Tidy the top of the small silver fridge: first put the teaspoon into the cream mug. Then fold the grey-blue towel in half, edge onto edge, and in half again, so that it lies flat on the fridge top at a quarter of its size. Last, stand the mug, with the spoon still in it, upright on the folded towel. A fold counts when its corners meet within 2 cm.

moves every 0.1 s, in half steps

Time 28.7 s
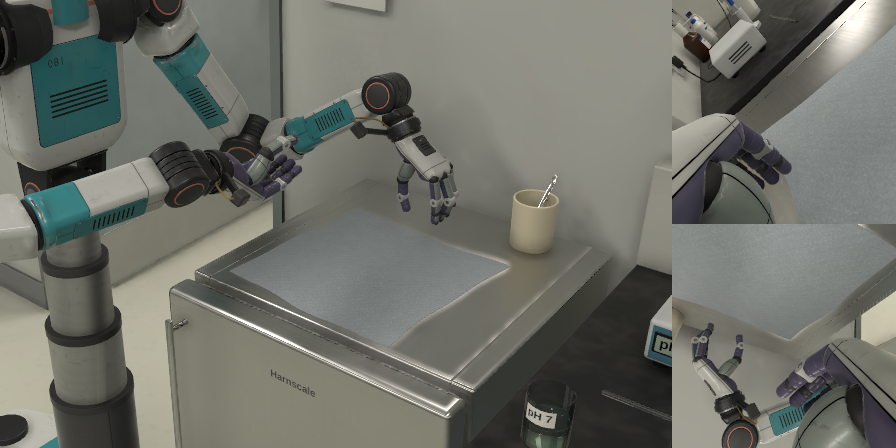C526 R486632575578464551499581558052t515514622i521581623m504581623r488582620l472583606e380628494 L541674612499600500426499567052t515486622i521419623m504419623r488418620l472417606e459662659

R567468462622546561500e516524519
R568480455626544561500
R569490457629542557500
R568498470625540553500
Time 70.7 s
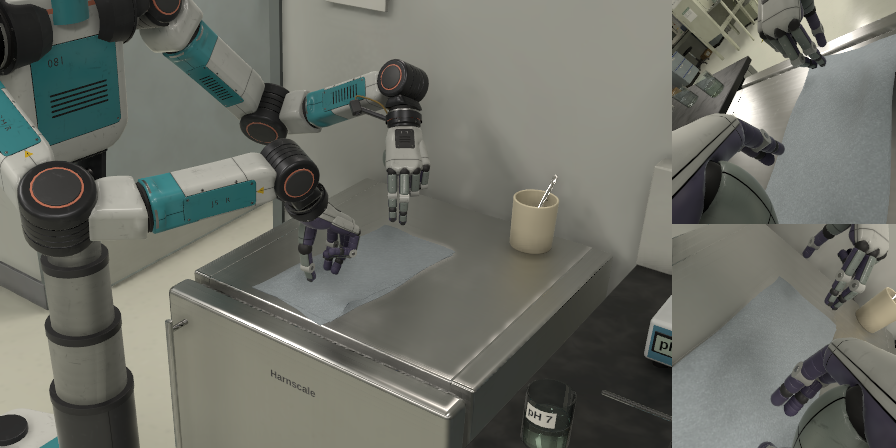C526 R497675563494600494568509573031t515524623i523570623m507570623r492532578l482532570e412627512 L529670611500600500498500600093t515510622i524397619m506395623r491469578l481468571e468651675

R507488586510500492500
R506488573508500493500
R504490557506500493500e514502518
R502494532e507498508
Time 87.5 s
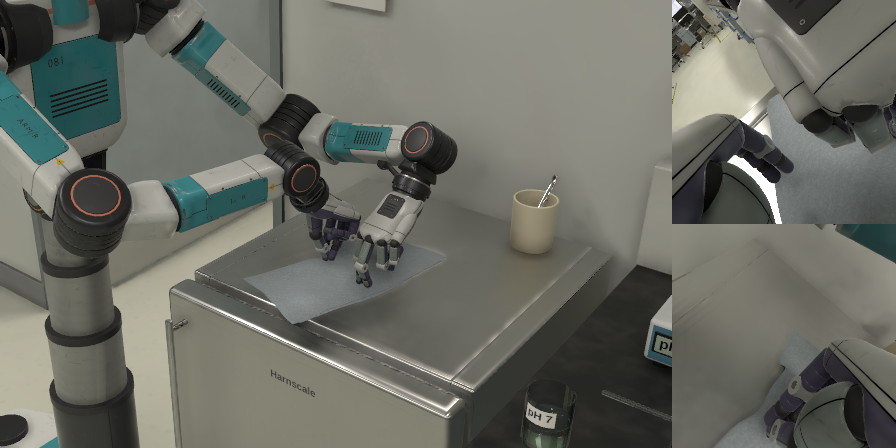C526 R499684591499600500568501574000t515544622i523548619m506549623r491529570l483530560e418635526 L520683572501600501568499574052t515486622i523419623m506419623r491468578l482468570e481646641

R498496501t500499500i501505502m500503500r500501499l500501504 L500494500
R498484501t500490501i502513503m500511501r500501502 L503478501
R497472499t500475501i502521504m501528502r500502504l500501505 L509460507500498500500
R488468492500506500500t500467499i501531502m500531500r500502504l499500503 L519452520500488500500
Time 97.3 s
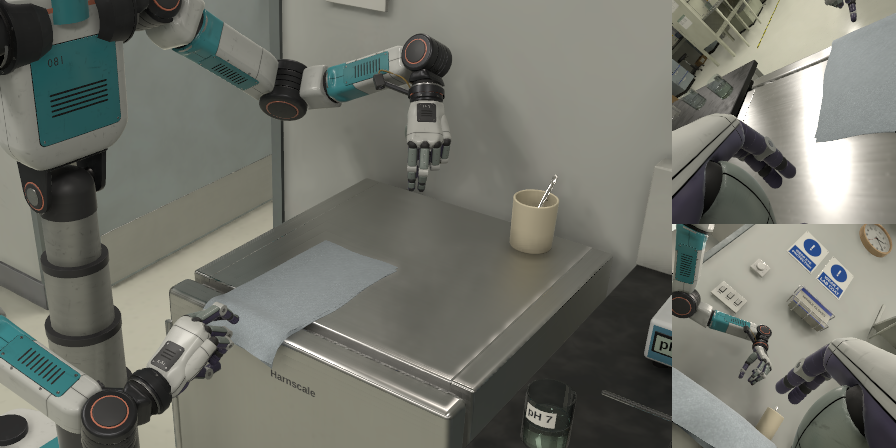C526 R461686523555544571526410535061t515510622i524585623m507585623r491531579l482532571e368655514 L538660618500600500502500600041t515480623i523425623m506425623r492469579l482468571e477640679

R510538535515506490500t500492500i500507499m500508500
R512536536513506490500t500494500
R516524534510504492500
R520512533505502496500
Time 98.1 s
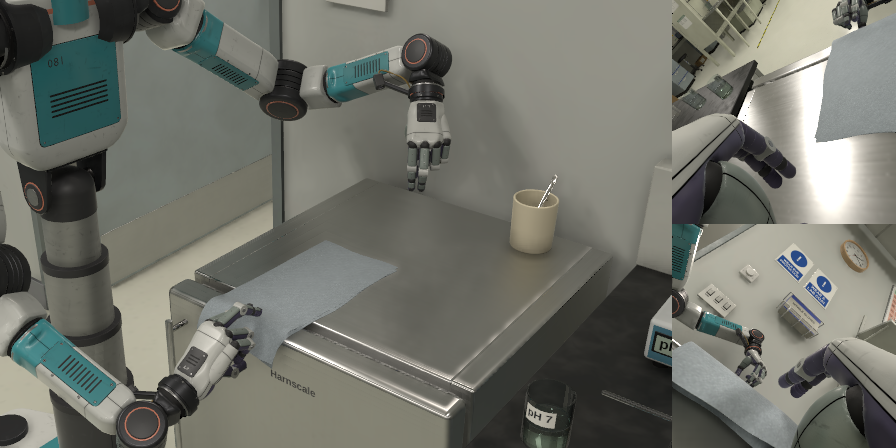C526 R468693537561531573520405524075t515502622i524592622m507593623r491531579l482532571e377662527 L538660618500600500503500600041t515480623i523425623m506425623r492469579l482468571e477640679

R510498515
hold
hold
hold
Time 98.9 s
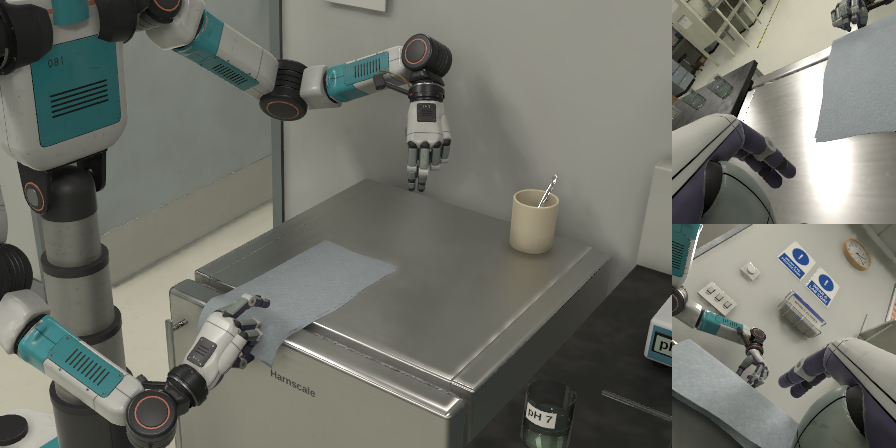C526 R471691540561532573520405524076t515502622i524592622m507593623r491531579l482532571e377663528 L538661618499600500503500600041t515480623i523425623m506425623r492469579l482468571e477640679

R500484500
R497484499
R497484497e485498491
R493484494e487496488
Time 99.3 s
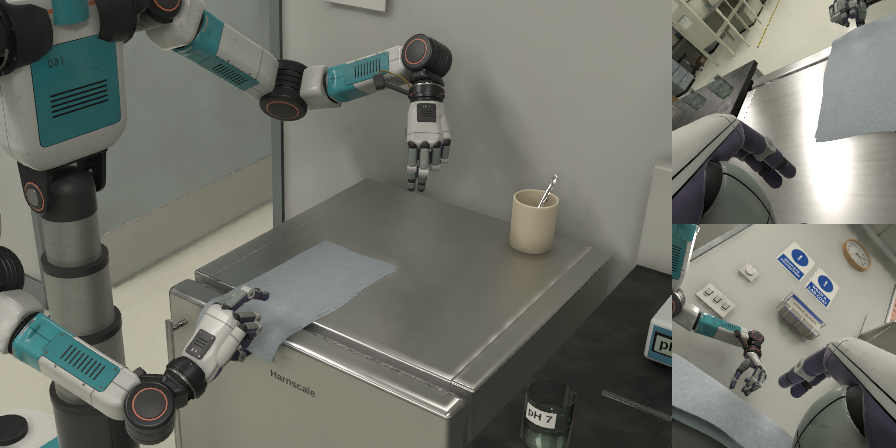C526 R470688540561532573520405524076t515502622i524592622m507593623r491531579l482532571e374663527 L538661618499600500503500600041t515480623i523425623m506425623r492469579l482468571e477640679

R494484491
R495484493
R496482495
R497482497
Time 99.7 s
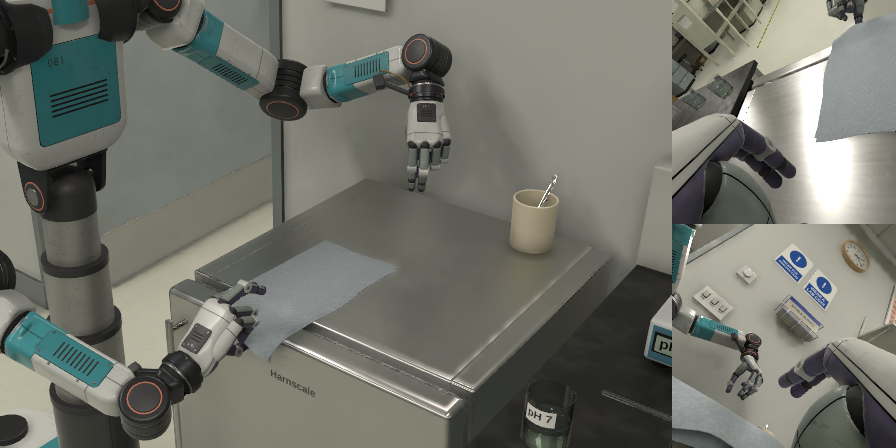C526 R469684538561532573520405524076t515502622i524592622m507593623r491531579l482532571e371662526 L538661618499600500503500600041t515480623i523425623m506425623r492469579l482468571e477640679

R497488499
hold
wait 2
R497492499
R496486495
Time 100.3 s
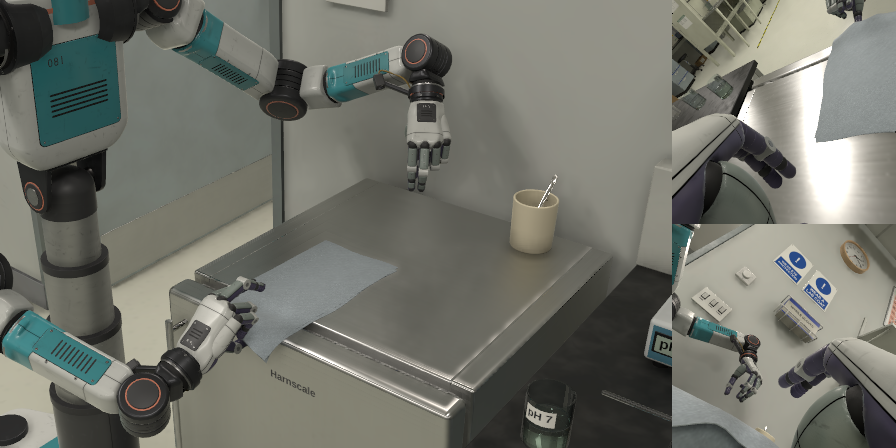C526 R469682538561532573520405524076t515502622i524592622m507593623r491531579l482532571e370662525 L538661618499600500503500600041t515480623i523425623m506425623r492469579l482468571e477640679

R497486497
R500488500
R504490505
R506494509
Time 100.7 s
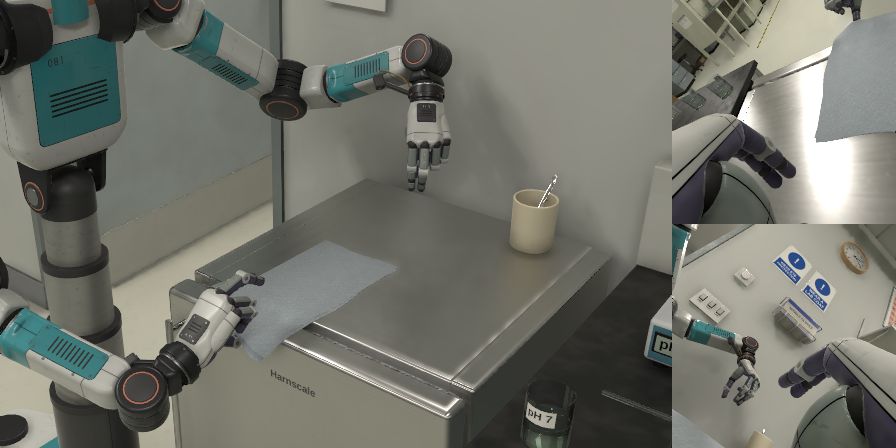C526 R469680538561532573520405524076t515502622i524592622m507593623r491531579l482532571e369662525 L538661618499600500503500600041t515480623i523425623m506425623r492469579l482468571e477640679

R506496510
R506496510
hold
hold
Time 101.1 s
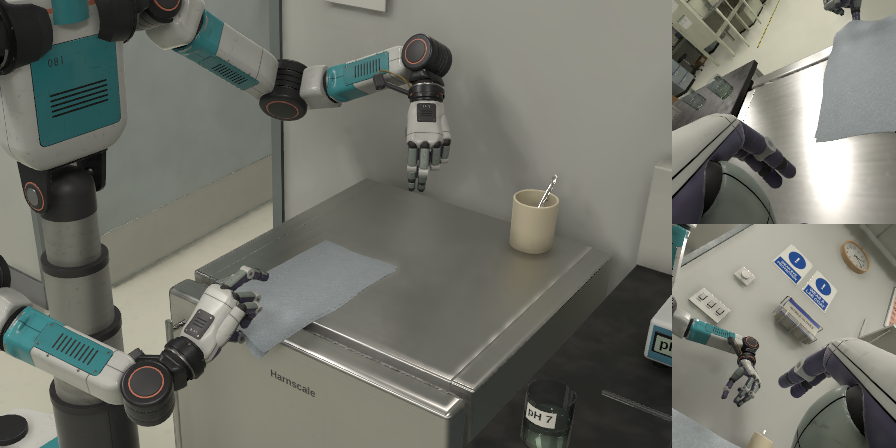C526 R470679540561532573520405524076t515502622i524592622m507593623r491531579l482532571e369662526 L538661618499600500503500600041t515480623i523425623m506425623r492469579l482468571e477640679

hold
R498502501t500503500i500498500m500498500
R498504501t500505500i500495501m500495500
R499506498t500505500
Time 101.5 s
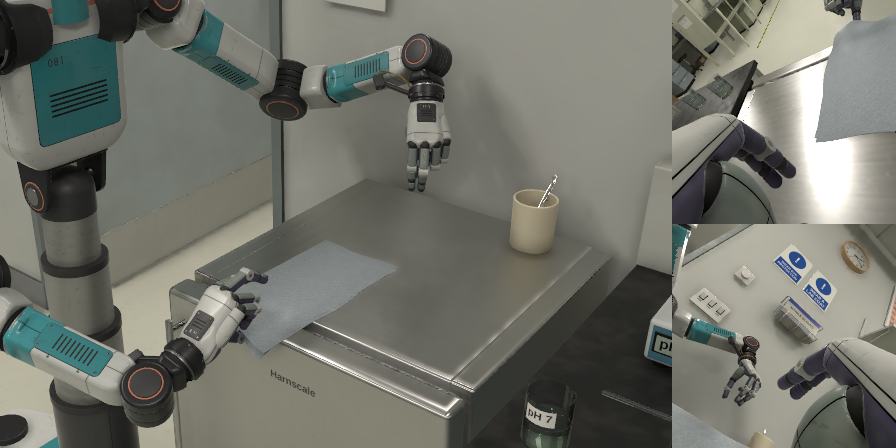C526 R470680540561532573520405524069t515505622i524589623m507590623r491531579l482532571e369663526 L538661618499600500503500600041t515480623i523425623m506425623r492469579l482468571e477640679

R499504498t500504500i500494500m500495500
R499504498i500496500m500495500
R497506499t500502500i500497500m500495500
R497506499t500502500i500495500m500495500
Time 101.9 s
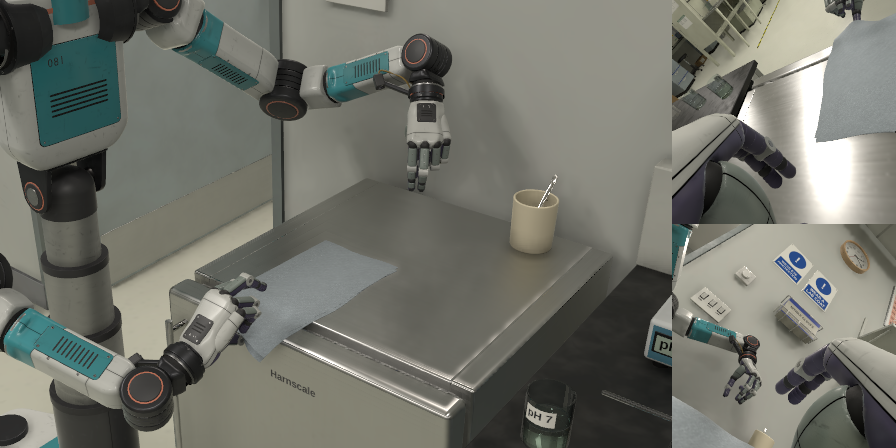C526 R470681539561532573520405524060t515509622i524584623m507584623r491531579l482532571e370663526 L538661618499600500503500600041t515480623i523425623m506425623r492469579l482468571e477640679

R498504501t500503500m500495500
R500504500t500504500i500496500m500495500
R499506498t500504500i500496500m500495500
R497506499t500504500i500495500m500495500
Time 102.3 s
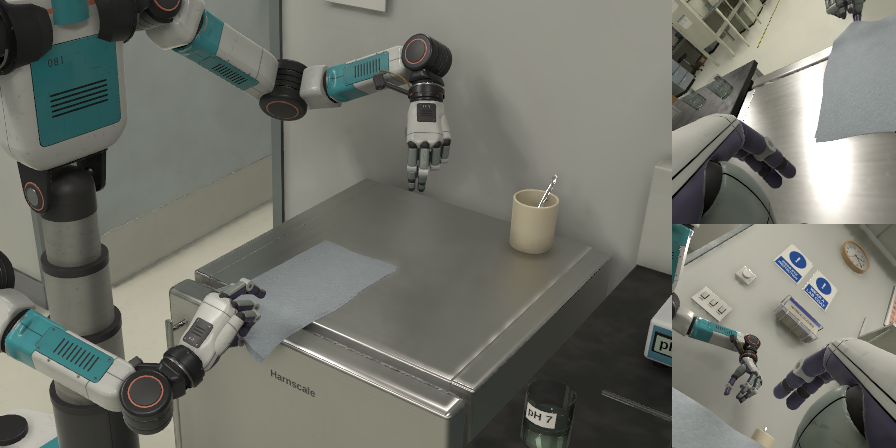C526 R470683539561532573520405524049t515513622i524578623m506577623r491531579l482532571e371663526 L538661618499600500503500600041t515480623i523425623m506425623r492469579l482468571e477640679

R497504499t500504500i500495500m500495500
R497504499t500504500i500494500m500495500
R499506498t500504500i500494500m500495500
R500506500t500503500i500494500m500495500
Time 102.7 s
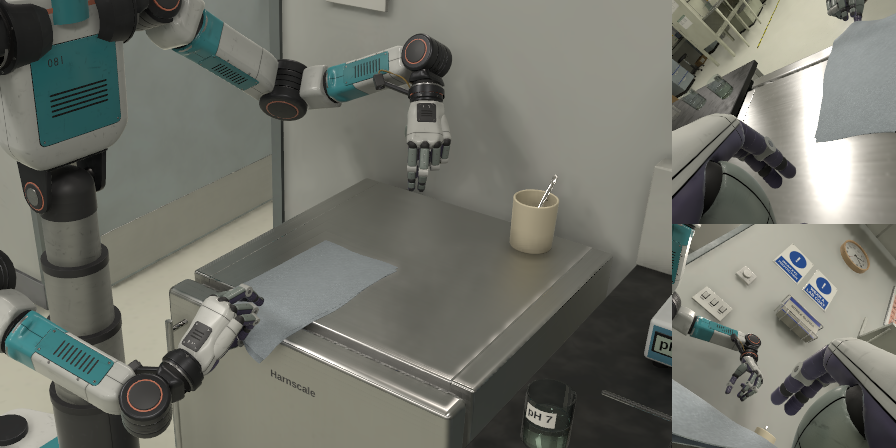C526 R470684539561532573520405524038t515518622i524570623m506571623r491531579l482532571e371663526 L538661618499600500503500600041t515480623i523425623m506425623r492469579l482468571e477640679

R500504500t500503500i500494500m500495500
R497504499t500505500i500494500m500495500
R497506499t500506500i500494500m500495500
R497506499t500506500i500494499m500495500
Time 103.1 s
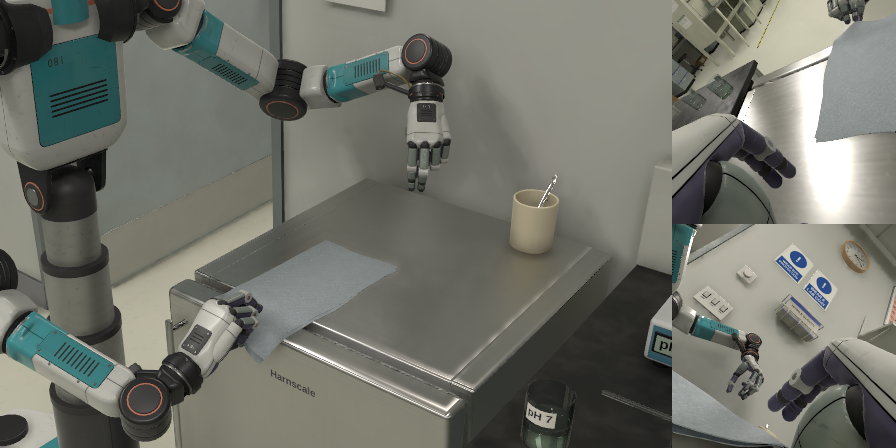C526 R469685539561532573520405524025t515523622i524563623m506564623r491531579l482532571e372663526 L538661618500600500503500600041t515480623i523425623m506425623r492469579l482468571e477640679

R499504498t500506500i500495499m500495500
R499504498t500506500i500496499m500495500
R497504499t500506500i500499500m500495500
R497506499t500506500m500495500
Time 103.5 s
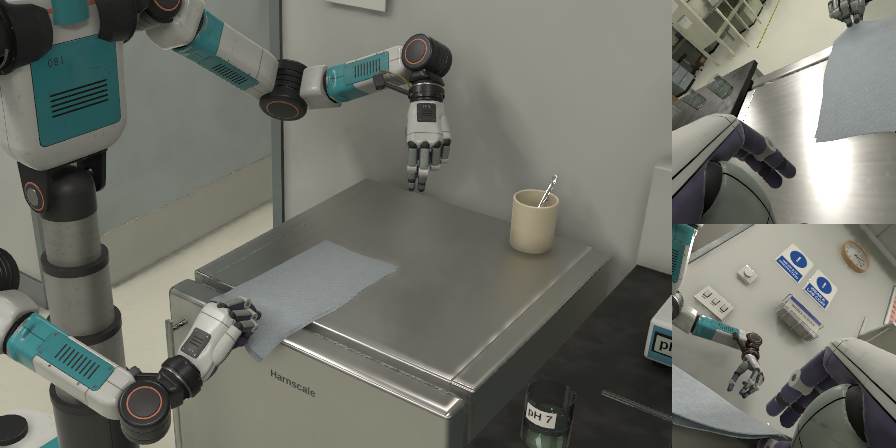C526 R469686538561532573520405524013t515530622i524559622m506558623r491531579l482532571e372663527 L538661618499600500503500600041t515480623i523425623m506425623r492469579l482468571e477640679

R499506498t500506500m500495500
R499504498t499506500i500497500m500495500
R497504499t499506500i500496499m500495500
R498504501t500506500i500495499m500494500
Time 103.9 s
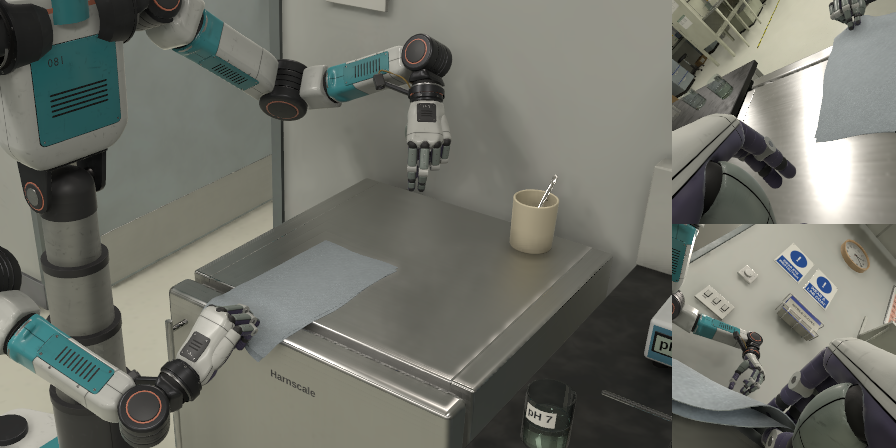C526 R469688538561532573520405524002t515537623i524556621m507552623r491531579l482532571e373663527 L538661618499600500503500600041t515480623i523425623m506425623r492469579l482468571e477640679

R500504500t500506500i500496499m500494500
R500504500t500507499i500496499
Rt500504498i500495498m499496498
Ri500495499
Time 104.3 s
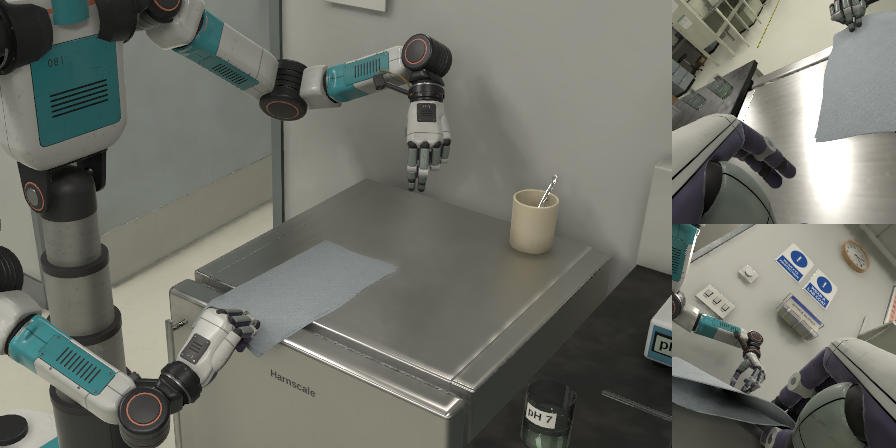C526 R469688538561532573520405524001t515536624i524553621m507552625r491531579l482532571e374663527 L538661618499600500503500600041t515480623i523425623m506425623r492469579l482468571e477640679

Rt501513496i499497499m499492496r500500499l501500500
Rt503525490i497493497m498486493r500499496l501500497
Rt505536482i495487495m497480489l502499496
Rt505538479i495485493m496478487r500499496l502499496
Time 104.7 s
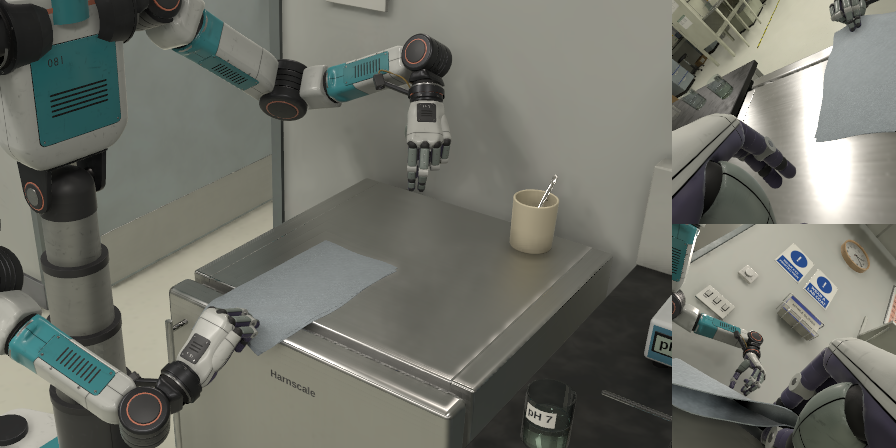C526 R469688538561532573520405524000t515537624i521552620m508553625r491531576l483531567e374663527 L538661618499600500503500600041t515480623i523425623m506425623r492469579l482468571e477640679

R501492502497500503500t505537479r500499496l502499496
R504480505489500509500r500499496l501499496e470494480
R508468510481500516500t505538479i494487494r500499496l501499496
R513460516476500521500r500499496l501500496
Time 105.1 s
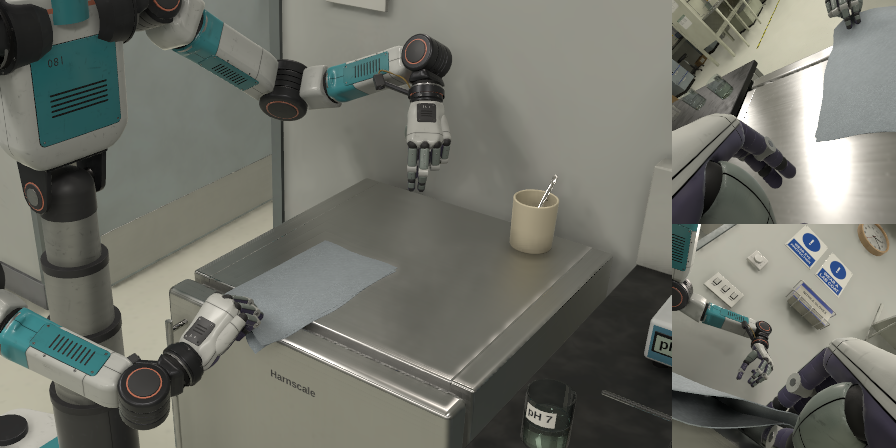C526 R470684539558544569528410534000t515538624i526550620m506553625r492529571l484530562e368661523 L538661618499600500503500600041t515480623i523425623m506425623r492469579l482468571e477640679

R518456523472500522500r500499496
R521456526472500522500m497478487r500499496l500500498
R521458526472500522500r500499496l500500498
R522460528473500524500r500500496
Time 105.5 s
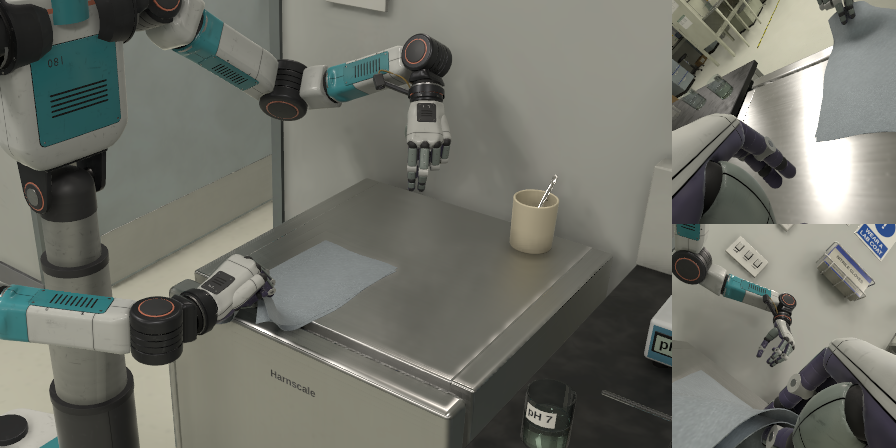C526 R474676545548567557543426552000t515538624i525551620m507552625r492528567l483530558e365656514 L538660618499600500503500600041t515480623i523425623m506425623r492469579l482468571e477640679

R523460530475502523500r500500496l500501499e517452446
R524462531474500521500l500501499
R526462533472500522500r500500497
R529464534472500522500
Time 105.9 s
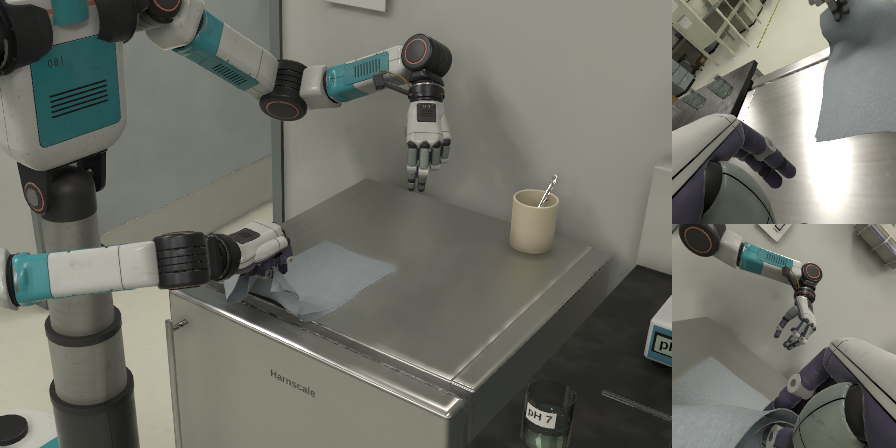C526 R480668551535584541554446565000t515538624i525551620m507552625r492528565l483531556e371645503 L538661618500600500503500600041t515480623i523425623m506425623r492469579l482468571e477640679

R530466535475500523500r500501498
R530468537475500523500
R531470539472500522500
R531470539472500522500
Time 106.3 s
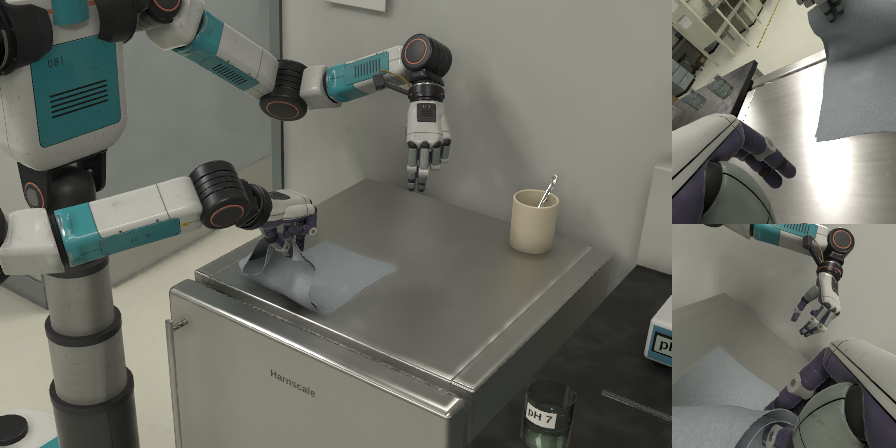C526 R486662558519595523561470573000t515538624i525551620m507552625r492529564l483531556e386633499 L538661618500600500502500600041t515480623i523425623m506425623r492469579l482468571e477640679

R530470537474502521500
R526474533476502521500
R519480525483500516500
R509488511492500507500
